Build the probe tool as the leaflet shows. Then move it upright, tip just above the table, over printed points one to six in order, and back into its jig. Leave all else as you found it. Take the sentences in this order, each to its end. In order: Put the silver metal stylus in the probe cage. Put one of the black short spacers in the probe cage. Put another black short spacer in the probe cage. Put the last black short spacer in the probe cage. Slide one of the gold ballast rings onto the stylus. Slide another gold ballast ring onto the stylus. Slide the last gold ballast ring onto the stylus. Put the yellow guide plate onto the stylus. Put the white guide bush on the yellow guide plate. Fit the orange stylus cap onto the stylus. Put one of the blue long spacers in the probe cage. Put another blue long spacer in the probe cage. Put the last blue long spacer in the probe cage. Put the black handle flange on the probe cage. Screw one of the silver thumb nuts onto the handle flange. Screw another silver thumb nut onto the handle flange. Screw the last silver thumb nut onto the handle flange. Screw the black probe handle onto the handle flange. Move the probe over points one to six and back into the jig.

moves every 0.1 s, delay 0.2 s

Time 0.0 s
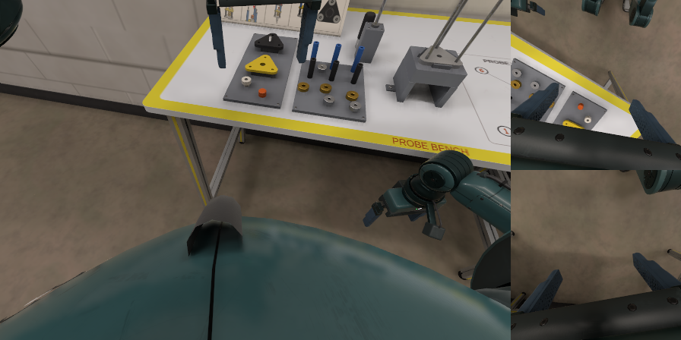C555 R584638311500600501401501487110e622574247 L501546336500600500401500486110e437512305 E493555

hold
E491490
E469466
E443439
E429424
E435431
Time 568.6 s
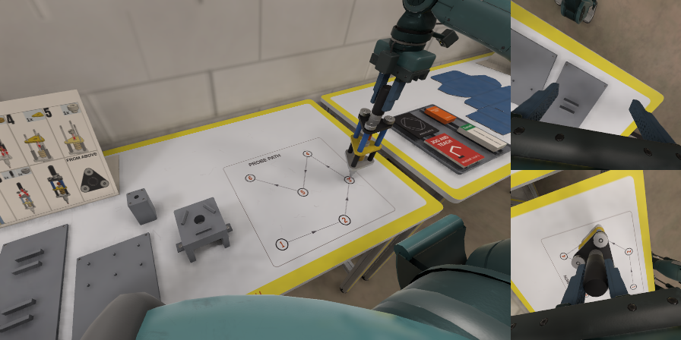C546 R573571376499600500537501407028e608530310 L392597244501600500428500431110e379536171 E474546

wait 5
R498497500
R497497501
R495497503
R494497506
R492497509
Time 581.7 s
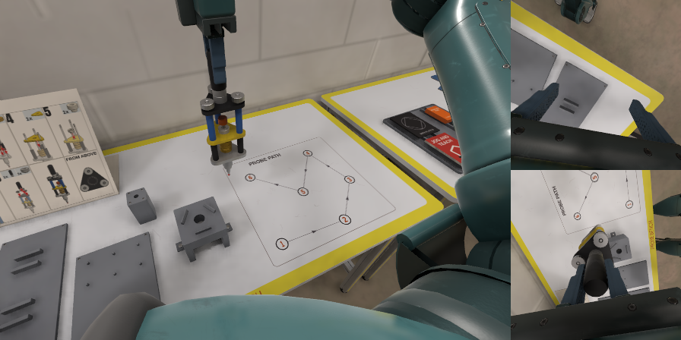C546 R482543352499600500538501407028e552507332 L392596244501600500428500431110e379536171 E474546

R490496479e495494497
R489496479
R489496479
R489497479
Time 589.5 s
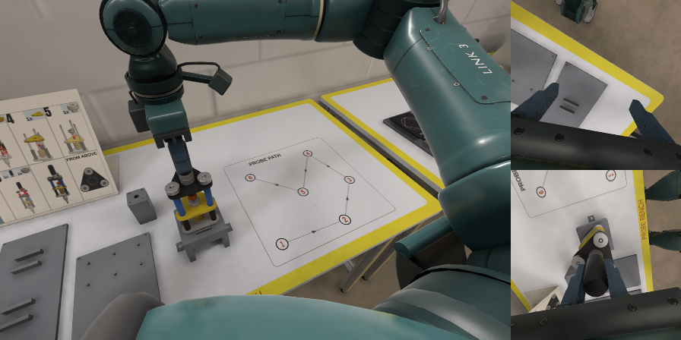C546 R468569324499600501539501408028e542514334 L392596244501600500428500431110e379536171 E474546

hold
hold
hold
hold
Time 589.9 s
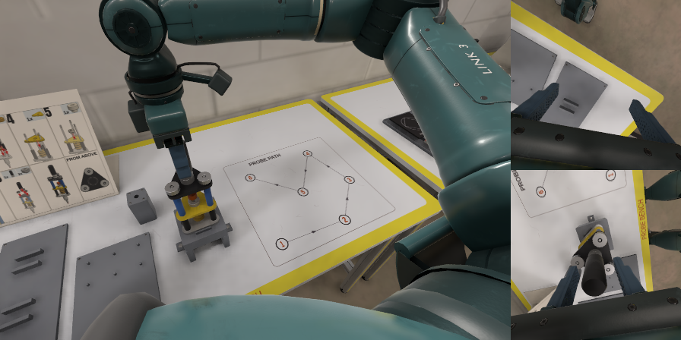C546 R468569324499600501539501408058e542514334 L392596244501600500428500431110e379536171 E474546

R500499500
R500496500
R501491500
R501486500
R500481501
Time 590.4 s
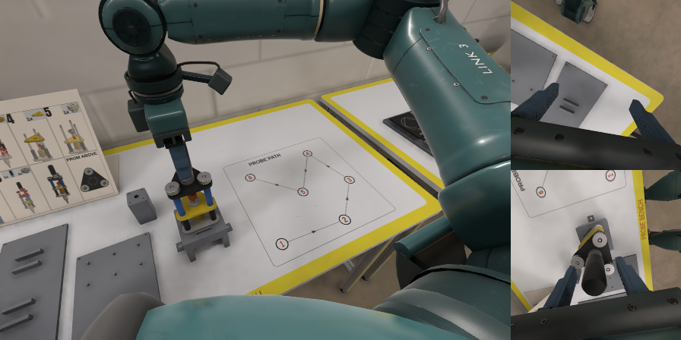C546 R468569324499600500539501408060e542514334 L392596244501600500428500431110e379536171 E474546

R499478501
R499476500
R500475500500500500540
R500474500500500500540e500486495
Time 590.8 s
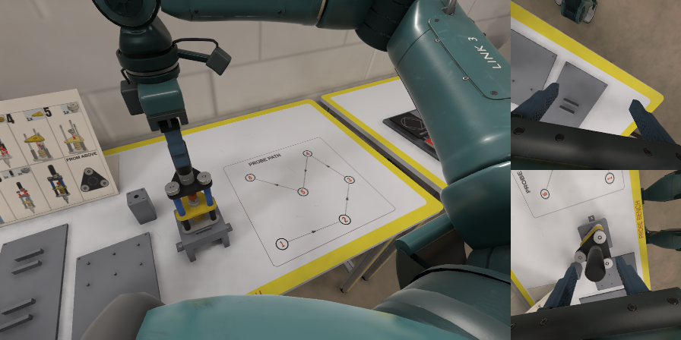C546 R468561325499600501539501408060e542511333 L392596244501600500428500431110e379536171 E474546

R502474500500500500540
R507475501500500500535
R514478501
R520485502
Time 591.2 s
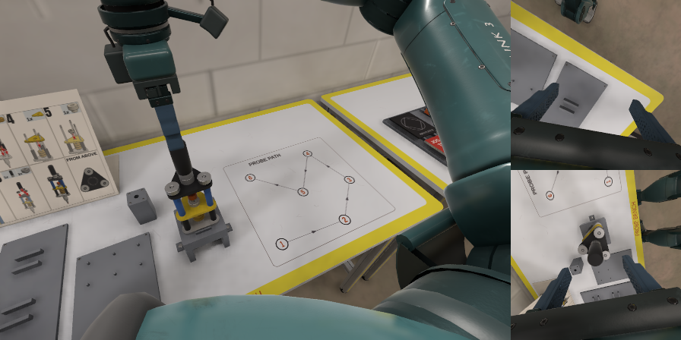C546 R468550324499600501539501408084e541506331 L392596244501600500428500431110e379536171 E474546

R524492501
R525497501
R526499502
R526500502e526501498
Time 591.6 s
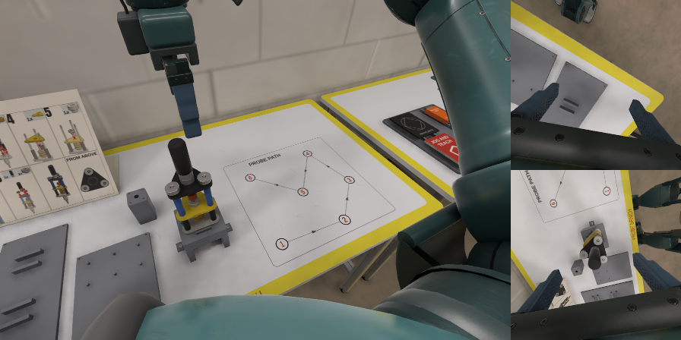C546 R474544325499600501539501408110e549504331 L392596244501600500428500431110e379536171 E474546

R526501501
R525501501
R522500501
R518500501
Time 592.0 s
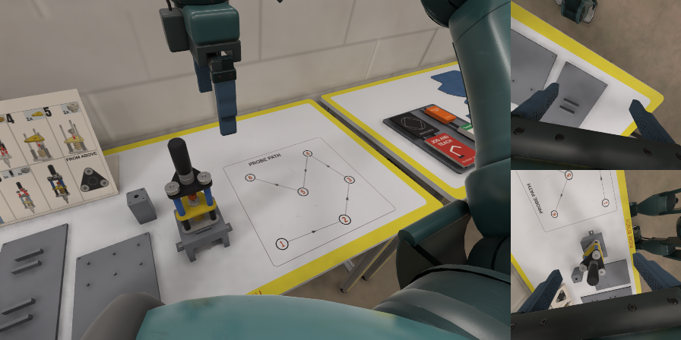C546 R487543326499600501539501408110e560505331 L392596244501600500428500431110e379536171 E474546

R514500501
R510500501
R506499501
hold
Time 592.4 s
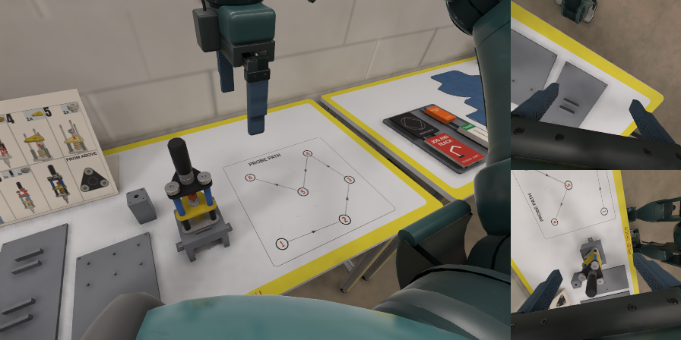C546 R495543326499600501539501408110e567507330 L392596244501600500428500431110e379536171 E474546

R501500500
hold
hold
hold
hold
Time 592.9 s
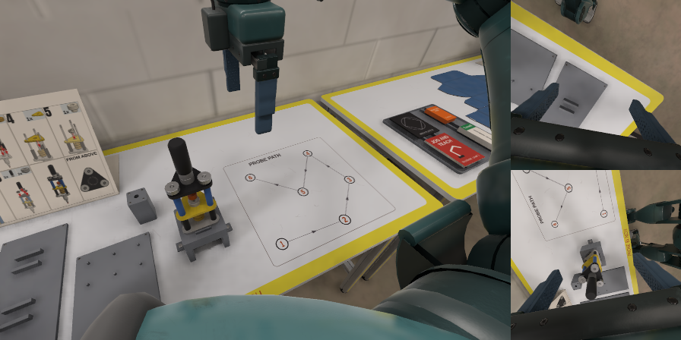C546 R497543327499600500539501408110e569507330 L392596244501600500428500431110e379536171 E474546

hold
R500501501
hold
hold
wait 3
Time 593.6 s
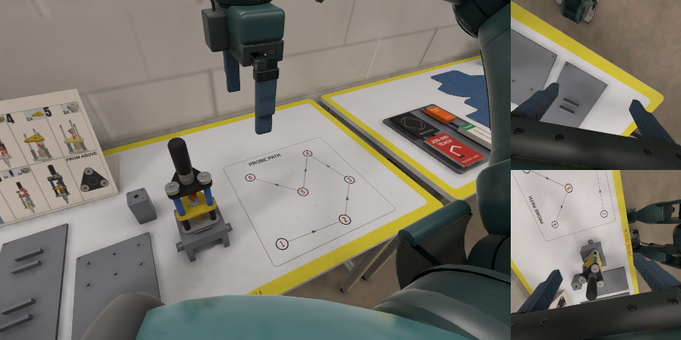C546 R497543327499600500539501408110e569507330 L392596244501600500428500431110e379536171 E474546

hold
hold
hold
hold
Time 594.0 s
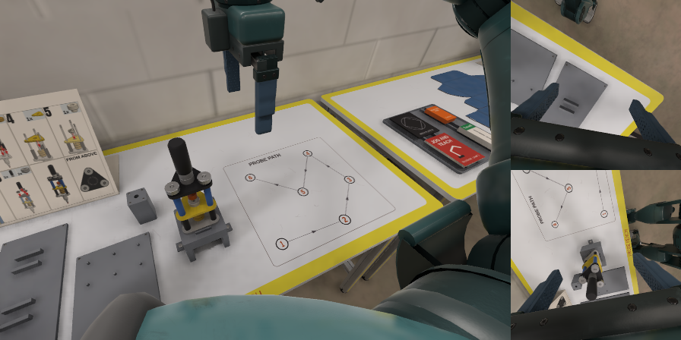C546 R497543327499600500539501408110e569507330 L392596244501600500428500431110e379536171 E474546

hold
